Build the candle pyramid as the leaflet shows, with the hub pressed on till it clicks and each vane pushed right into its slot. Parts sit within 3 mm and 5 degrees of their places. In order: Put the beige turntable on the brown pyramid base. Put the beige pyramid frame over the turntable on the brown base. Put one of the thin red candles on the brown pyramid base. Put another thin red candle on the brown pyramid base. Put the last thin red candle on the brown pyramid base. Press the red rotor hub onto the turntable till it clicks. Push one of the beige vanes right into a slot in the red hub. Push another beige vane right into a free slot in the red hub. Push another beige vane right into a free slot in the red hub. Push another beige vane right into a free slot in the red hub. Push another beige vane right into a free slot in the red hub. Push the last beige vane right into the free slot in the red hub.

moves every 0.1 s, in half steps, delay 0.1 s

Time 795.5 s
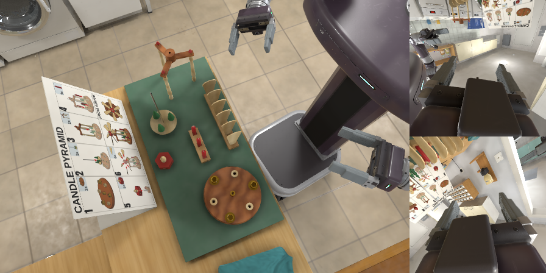C569 R523667378477507403589462476094e533595437 L567656302411506545455476414094e619589248

hold
B499501494
B495502479
R502498501 L502498501 B492504464
B491505459
B492504465
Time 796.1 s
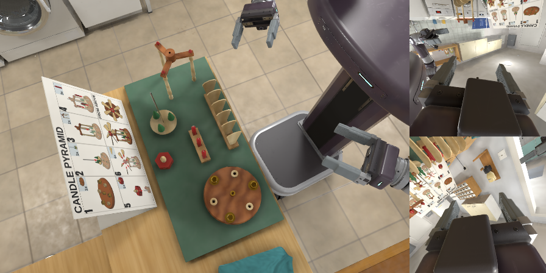C569 R526667384470507405587462470094e539595442 L564656306415507552448476418094e614589247

B496502480
L498500499
hold
hold
hold
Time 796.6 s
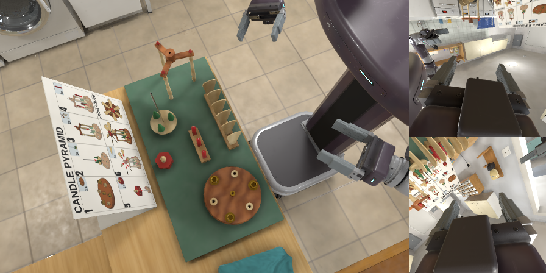C569 R529667388465507407586462465094e546595446 L563656308417506556444476421094e608589247

hold
R484502506500502483500 L497516498485504504500
R460506511500504466491 L488536496468510507490
R440506512499508453500 L479552492456514510500
R424506510499514443487 L473562490445518515489
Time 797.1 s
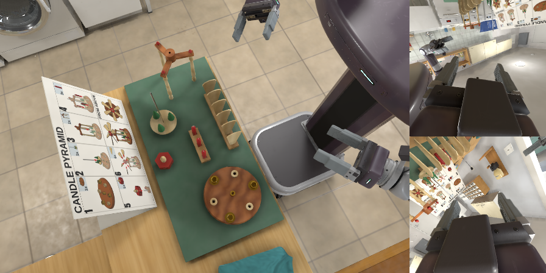C569 R523667390465513407577448464085e544593445 L562661307420512558442461428084e605590248

R412502506497520434500 L468568487437522519500
R406498505494526429492 L464570485433526521491
R405494496488530430500 L459568486432528523500
R406490487487534432491 L456564486434528524490
R408486481483538434500 L453560486436530528500
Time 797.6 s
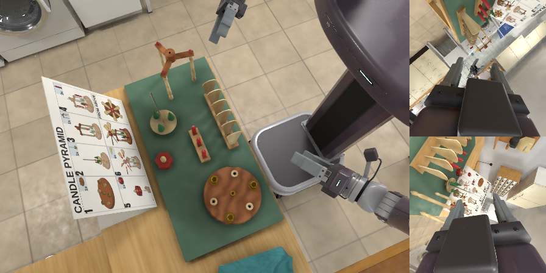C569 R498667390460530413523412459060e533583436 L551680304430533563444420479056e588594252

R414486476481540437491 L449556489438532529490
R423486467478542438500 L445552491438534529500
R426486462475544438492 L441548493438534529491
R434490458473544442500 L436544497441534532500
R441492456472544443500 L431540500441536534500
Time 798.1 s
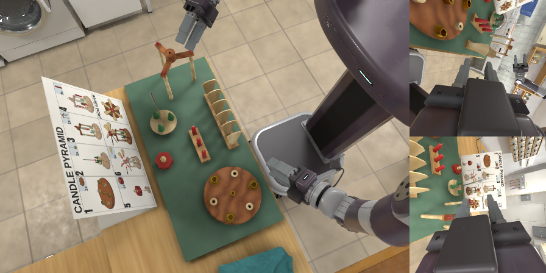C569 R475664381451540423456412482042e525576423 L536696301438550561474414543036e572597262

R450496453470546445500 L429534504441538534500
R457500450468546445500 L427528510443540536500
R464506447467546447500 L422524516445540537500
R472512446467546447500 L421520522446538535500
R481518447468544448500 L424514527449538535500
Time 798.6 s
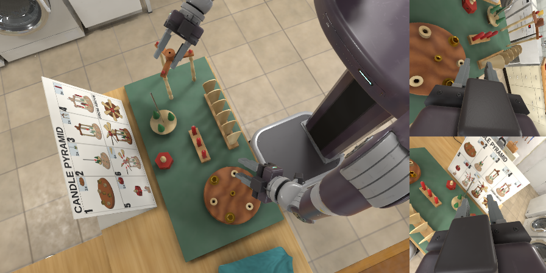C569 R461665365443547433419454537042e520574405 L513706305441560554529453583036e556602278

R489522453472542453500 L428508532453536535500
R495522459476536458500 L438504532459532530500
R500522466480530466500 L449500530465526525500
R504518473484524474500 L460498525475520521500
R507516480489520480500 L471498521481514516500
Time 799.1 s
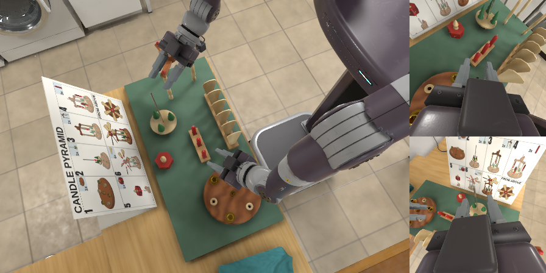C569 R458671355441554440426495567042e518576395 L497708313440562550561494579036e550605291

R505508489494510488500 L485498511490506507500
hold
R503498500500500500500
L503498500500500500500
hold
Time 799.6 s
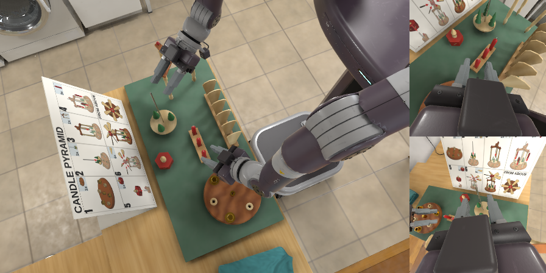C569 R459673353441555441429500571042e518577393 L494708314439563549563500578036e549605293

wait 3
R503496502 L504496501
hold
hold
R504498501
hold
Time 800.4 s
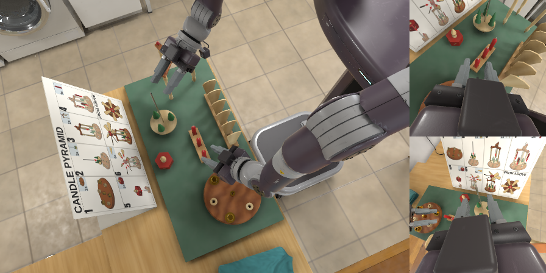C569 R459672353441555441429500571042e518576393 L495707314440563549563500578036e549605293

R500500497 L502502501
R488508489499500502500 L498518506500502500500
R478516479 L494534513
R474520474499500502500 L486534517
R477520477 L480528518
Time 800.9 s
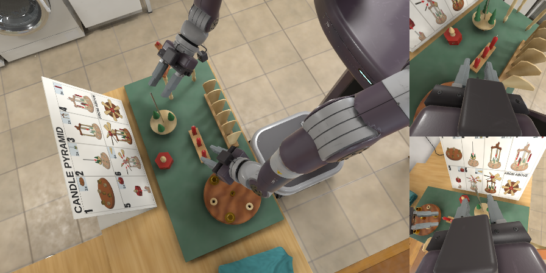C569 R456675351441555441429500571042e517579392 L494712316440563550564500577036e548609293

R482516480 L481520516
R487510484 L487514515
R493506490 L492508511
R496504495 L497504505
hold
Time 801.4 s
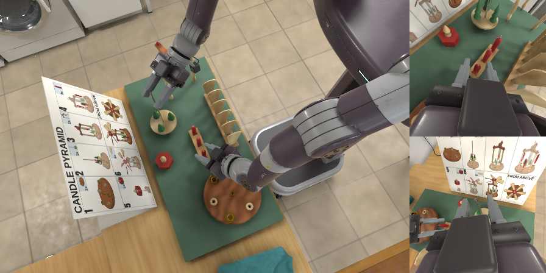C569 R451679346441554440429500571042e515586388 L489718320440563550564500577036e547616297

hold
R503496500500500500460 L504498501500500500464
R503496500500500500460
R502498501500500500465 L502498501
hold
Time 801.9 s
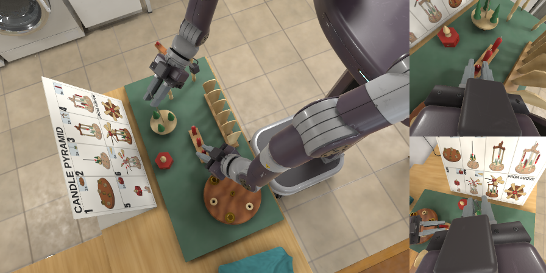C569 R451679345441554440429500571005e515586388 L489718320440563550564500577013e547616297

hold
hold
R504486501 L503484500
R504472501 L502466501
R503458500 L502450501
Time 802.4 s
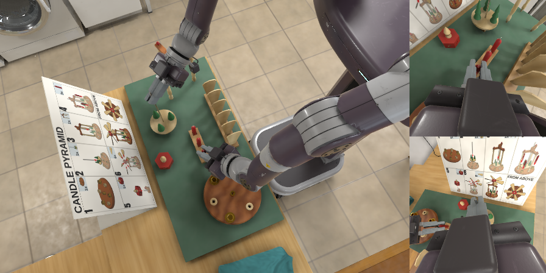C569 R451678346441554440429500571004e515585388 L489716320440563550564500577013e547615297

R503450500 L505444496
R503444500 L516454474500504500500
R505444496 L527468448
R520460475 L537478423500504500500
R541476453 L545484409
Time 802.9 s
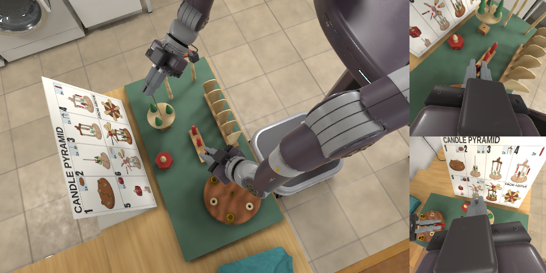C569 R451664345441554441429500571004e519574389 L492704312441563550565500576013e548603293

R557488437 L549486400501502498500
R565492429 L552486399501504498500
R569496424500500500500 L551488401501506498500
R570496422 L550490405501506498500
R570496422 L549494407498508499500
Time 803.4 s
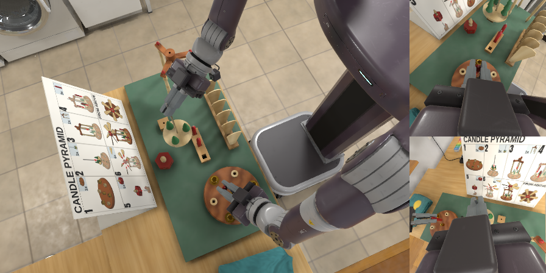C569 R467662326440554441430500571004e528569378 L505701286443562554568499573013e558601274

R570500425 L545496412497508500500
R572500423 L542500424
R570500425 L534502438500502500500
R573504429 L525506454
R576504431500498500500 L516508470
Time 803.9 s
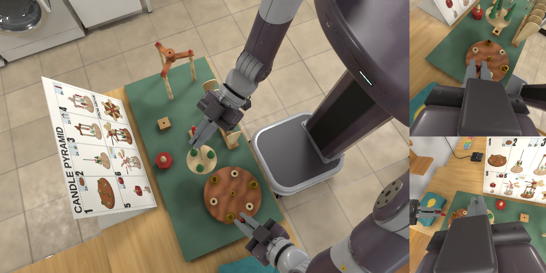C569 R488663302440554441430500571004e543570360 L516701264446562556571499570013e570605259

R572506436 L508504486497500500500
R567506440
R556506449
R546508459
R535510468
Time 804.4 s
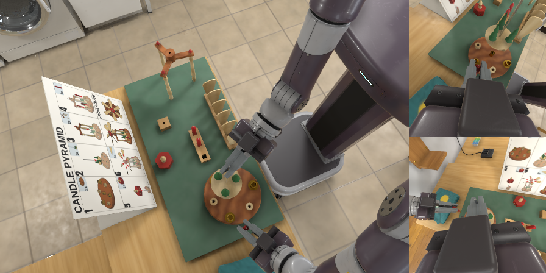C569 R504665287440554441430500571004e553572351 L516702262445563556571500570013e571606258

R523508477500500500500
R513506492
R504500501
hold
hold
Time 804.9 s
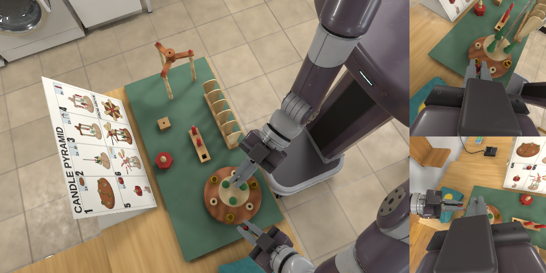C569 R508667282440554441430500571004e556575347 L516702262445563556571500570013e571606258

hold
hold
hold
hold
R499496504 L499498504
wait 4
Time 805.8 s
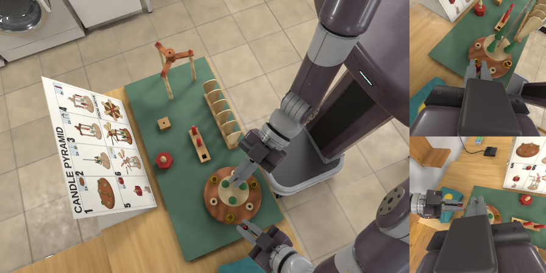C569 R507667283440554441430500571004e556575348 L516702262445563556571500570013e571606258

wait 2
R502500504
R505504503499500502500
R505506503
R503506502499500502500
R502506504
R502506504
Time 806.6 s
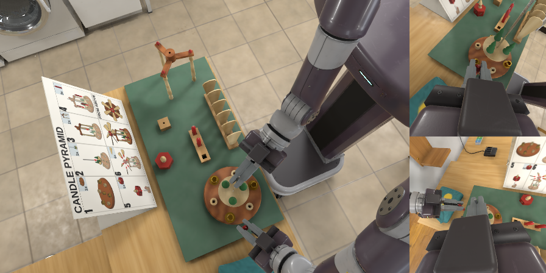C569 R508669283440553441430500571004e556577347 L516702262445563556571500570013e571606258

R500506503
R500506503
R502508504
R502510504
R502510504
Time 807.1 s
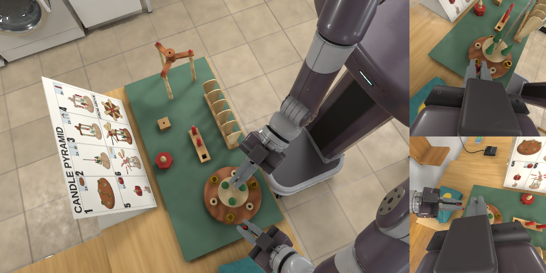C569 R508671283440553441430500571004e556578346 L516702262445563556571500570013e571606258

R500508503
R500508503
R502508504
R502506504
hold
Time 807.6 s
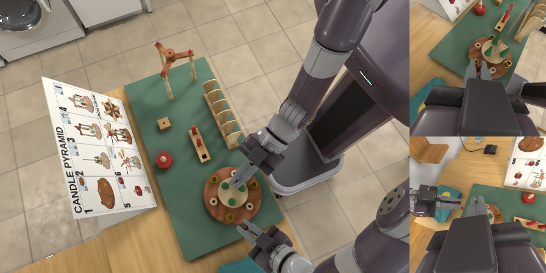C569 R508674283440553440430500571004e556581345 L516702262445563556571500570013e571606258

hold
R500498503500500500522
hold
hold
hold
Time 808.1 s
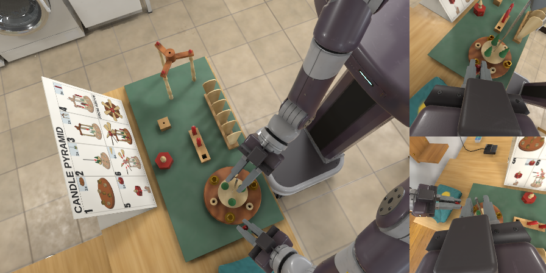C569 R508675283440553440430500571026e556582345 L516702262445563556571500570013e571607258

hold
hold
R517486517
R527474534500500500514
R517476552502504501500 L502496504
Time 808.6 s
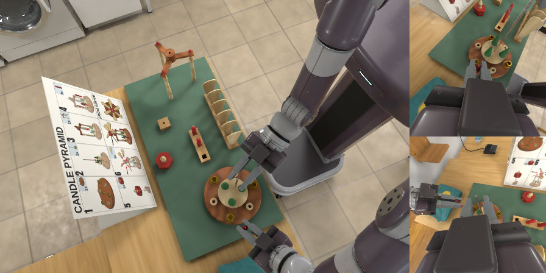C569 R510673285440553440429500571026e556580346 L516702262445563556571500570013e571607258

R500486569502506501535
R484494584500508500500
R475500595500512500538
R469502603500514500500
R468502605500514500500
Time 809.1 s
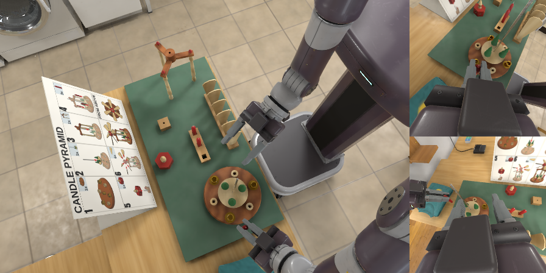C569 R508671305436554445435499576064e555573352 L516702262445563556571500570013e571606258

R466504603502514501500
R463506604502514501500
R460506604501516498500
R457506602500518497500
R456506601501520498500
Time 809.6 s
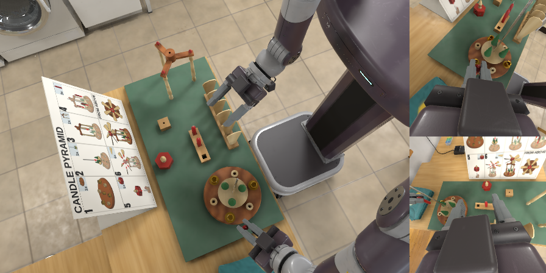C569 R498672333430555454445500583064e545572363 L516702262445563556571500570013e571606258

R454504600500522500500
R452504599501526498500
R451502600501530498500
R453500601501532498500
R454500602500534500500
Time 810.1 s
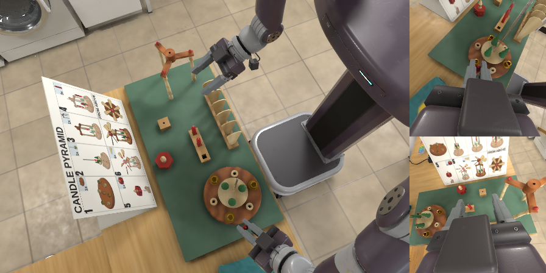C569 R485674359423556471465500594064e534572377 L516702262445563556571500570013e571606258

R458502598500534500500
R464502592501532498500
R469502578501528498500
R474502565500524500500
R477504550500522500500
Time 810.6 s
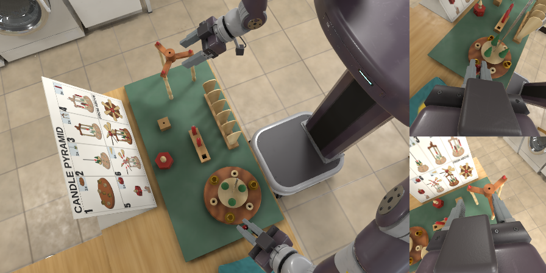C569 R473674385418557494494501600064e527573390 L516702262445563556571500570013e571606258

R483504534500518500500
R492502519502512501500
hold
hold
hold
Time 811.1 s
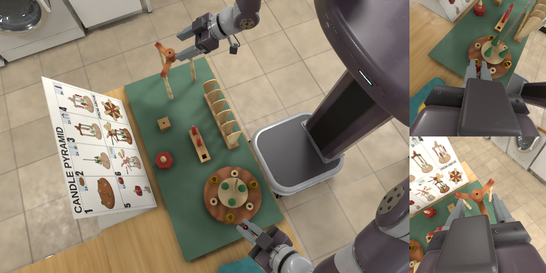C569 R471675389418557502503500600064e526574390 L516702262445563556571500570013e571606258

hold
R486510502498500499500
R471520499
R467524501
R469522502
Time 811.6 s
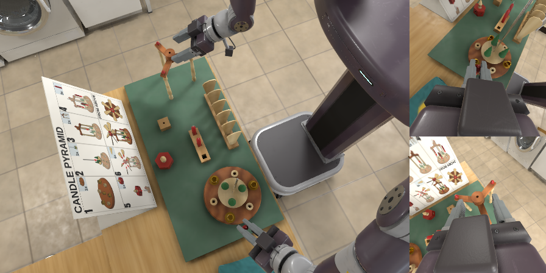C569 R467678389418557502503501600064e524576390 L516702262445563555571500570013e571606258

R474518501
R480512501
R489508502
R496506502
R499502502
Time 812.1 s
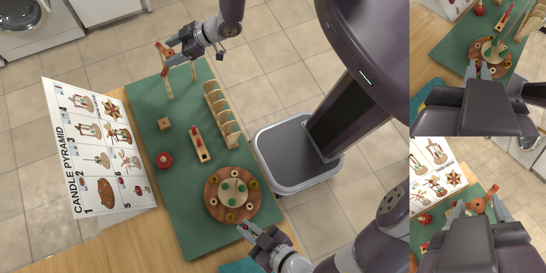C569 R461682389418557502503501600064e521582391 L516702262445563556571500570013e571606258

hold
hold
R503502502500500500460
R503502502500500500460
R503502502501500498460
R503502502501500498469
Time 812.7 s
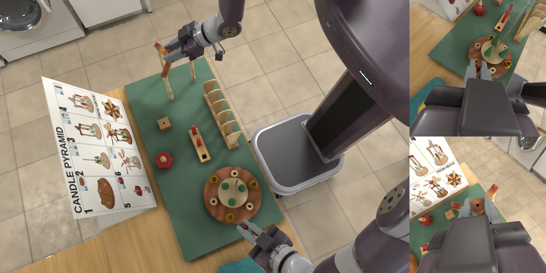C569 R460682389418557502503501600031e521582391 L516702262445563556571500570013e571606258

hold
hold
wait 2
R503488502
R504474498498498499500
R503462475500490500500
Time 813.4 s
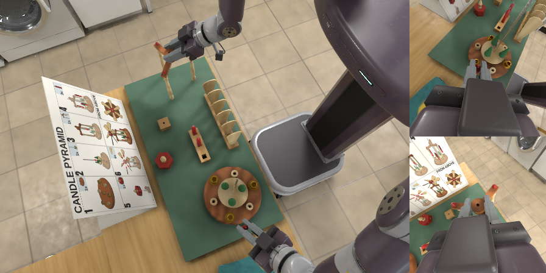C569 R460682389418557502503500600030e521581391 L516702262445563556571500570013e571607258

R509462450500482503500
R513462426502476504500
R518464409502470504500
R521464402500466503500
R525462402499464502500
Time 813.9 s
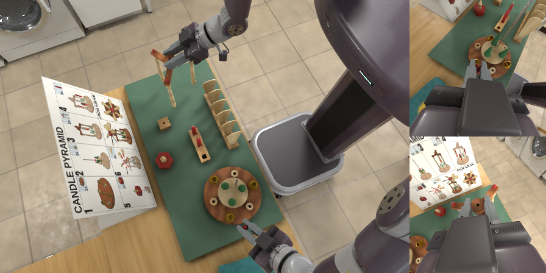C569 R463672373418556488485499599030e526573386 L516702262445563556571500570013e571606258

R531460402499460502500
R537462403498458499500
R541462404497456498500
R547462406497454498500
R555466409498452496500
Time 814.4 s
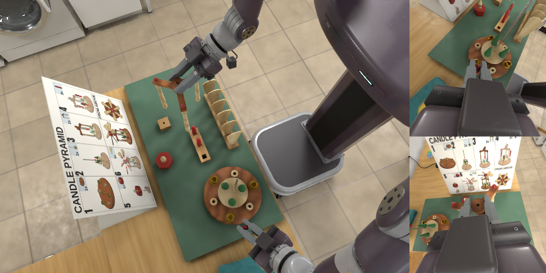C569 R471662346427555460451499587030e534565380 L516702262445563556571500570013e571606258

R558468411498454496500
R560470412498458496500
R562474412498462496500
R564480413497466498500
R562486412497470498500
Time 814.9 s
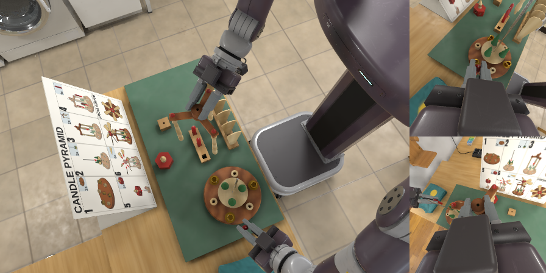C569 R489654319452557433420502559030e541558375 L516702262445563556571500570013e571606258

R560490412498474499500
R557494413500478500500
R552498417499482502500
R544504424499486502500
R536508435500490503500
